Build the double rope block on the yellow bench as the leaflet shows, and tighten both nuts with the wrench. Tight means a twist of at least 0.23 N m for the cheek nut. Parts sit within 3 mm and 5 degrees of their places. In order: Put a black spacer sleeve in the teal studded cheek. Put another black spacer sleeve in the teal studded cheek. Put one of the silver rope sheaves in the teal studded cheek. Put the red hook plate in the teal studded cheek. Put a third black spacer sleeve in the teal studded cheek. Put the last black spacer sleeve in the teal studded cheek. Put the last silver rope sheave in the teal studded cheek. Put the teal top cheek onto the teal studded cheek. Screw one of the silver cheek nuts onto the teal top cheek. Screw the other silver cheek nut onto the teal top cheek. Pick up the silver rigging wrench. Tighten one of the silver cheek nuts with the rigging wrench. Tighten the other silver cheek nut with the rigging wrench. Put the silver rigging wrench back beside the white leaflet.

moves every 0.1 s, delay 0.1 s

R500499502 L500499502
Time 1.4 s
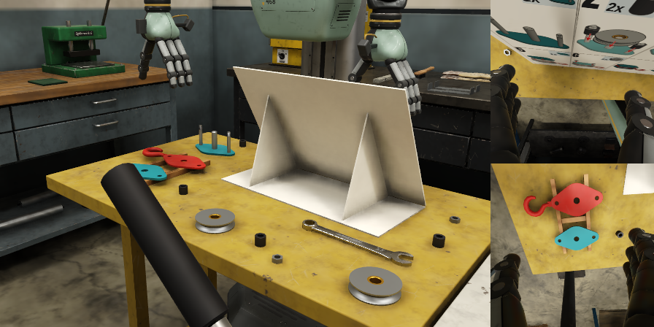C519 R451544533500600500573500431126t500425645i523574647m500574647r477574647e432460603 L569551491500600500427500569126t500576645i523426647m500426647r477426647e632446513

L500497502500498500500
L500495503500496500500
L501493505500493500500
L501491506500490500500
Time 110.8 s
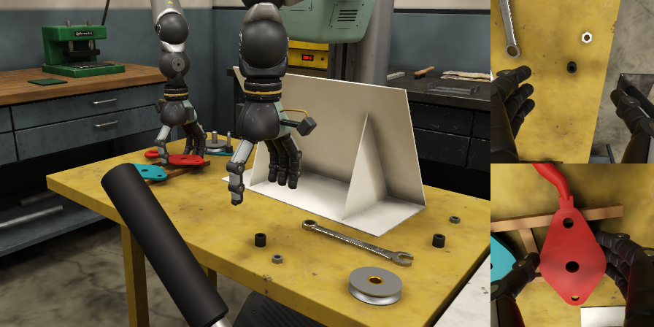C519 R459596541503600496569501572077t500451645i523535647m500546647r477547647e440482603 L507575436500600500431500427095t500557645i523444647m500444647r477444647e572471454

Rt500512500
Ri500494499m500494500
Rt500511500
hold
R501500501t500508500i500495500m500495500r500495500
Rt500503500i500498500m500498500r500498500
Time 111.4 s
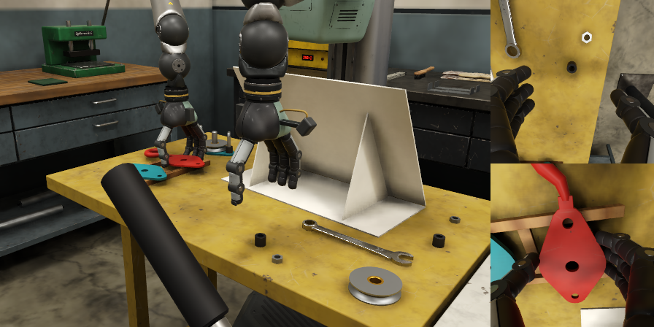C519 R459596541503600497569501572077t500451645i523535646m500546647r477547647e441483603 L507575436500600500431500427095t500557645i523444647m500444647r477444647e572471454

Rt500499500i500501500m500501500r500501500
hold
Ri500501500m500501500r500501500
R500499502t500499500i500501500m500501500r500501500
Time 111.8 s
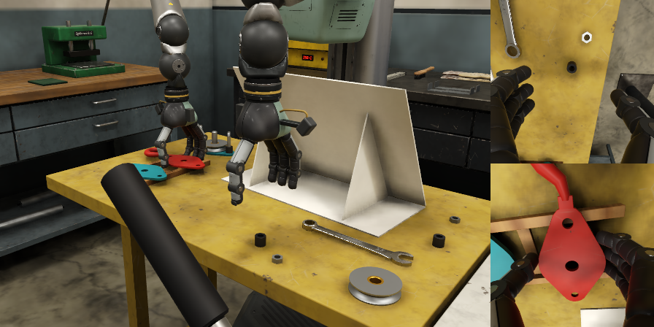C519 R460596541503600496569501572080t500449645i523536647m500547647r477548647e441483603 L507575436500600500431500427095t500557645i523444647m500444647r477444647e572471454

Rt500497500i500503500m500504500r500503500
Rt500493500i500509500m500507500r500507500
Rt500492500i500514500m500508500r500508500
Rt500495500i500515500m500505500
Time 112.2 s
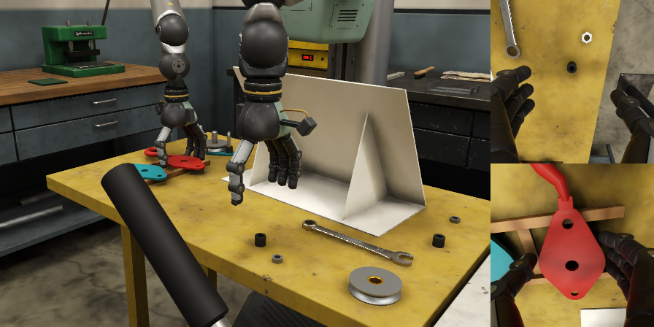C519 R459596541503600496569501572089t500445645i523541647m500552647r477552647e441483603 L507575436500600500432500427095t500557645i523444647m500444647r477444647e572471454

Rt500499500i500511500m500502500r500502500
Rr500499500
hold
hold
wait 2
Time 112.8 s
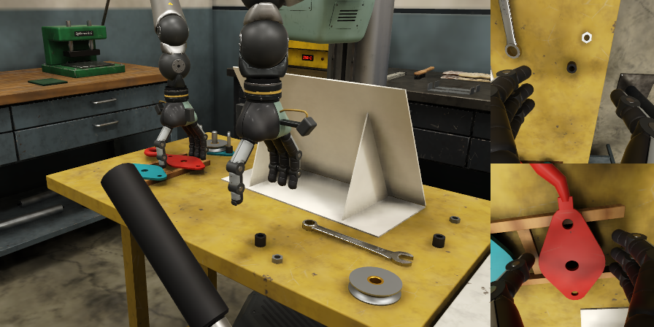C519 R459596541503600496569501572094t500443645i523554647m500555647r477555647e441483603 L507575436500600500432500427095t500557645i523444647m500444647r477444647e572471454

R500499501498500498500
R500500501497500497500
R499500503496500495500
R499500503494500494500
